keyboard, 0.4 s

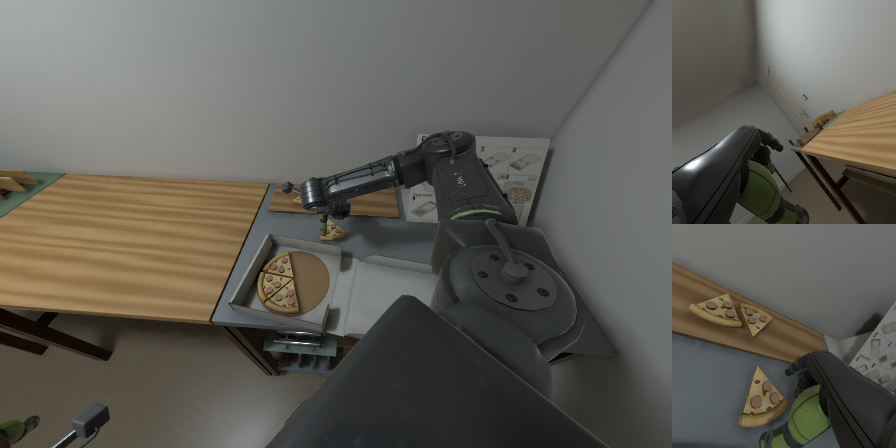R -13 554 525, 0 100 0, 48 0 88, 57, tips 15 -2 124, 15 96 125, 7 43 74, -10 40 66, -21 39 59. L -505 440 37, -61 71 36, 61 71 -36, 57, tips 15 2 125, 15 -96 126, 6 -44 74, -10 -40 66, -21 -39 60. Base. Head -44 47. Camera 1442, 0 73 68, 100 0 0

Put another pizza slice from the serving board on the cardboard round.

R> f43 w3 L> x1
